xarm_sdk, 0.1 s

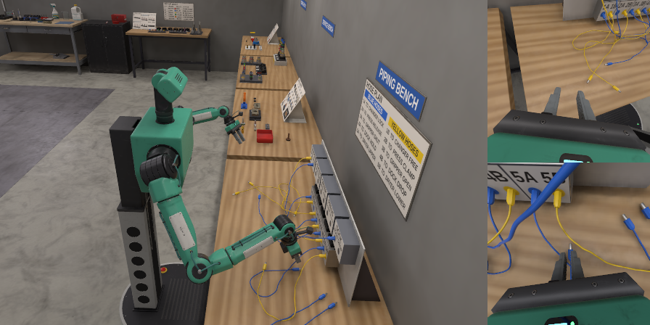R 642 -276 71, 36 9 -93, 24 -97 0, 10. L 381 554 217, 56 -27 -79, -44 -90 0, 33. Base. Camera 387 -1402 1184, 1 87 -50, 100 1 3
right.set_servo_cartesian([641.9, -275.6, 71.2, 179.8, -22.0, 13.9])
right.set_gripper_position(76)
left.set_servo_cartesian([381.5, 554.1, 217.3, 179.8, -38.2, -25.7])
left.set_gripper_position(252)
base.move(0.0, 0.0, 0.0)

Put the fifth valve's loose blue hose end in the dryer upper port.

right.set_servo_cartesian([641.9, -275.1, 71.4, 179.8, -22.0, 13.9])
right.set_gripper_position(208)
base.move(0.2, 0.0, 0.0)
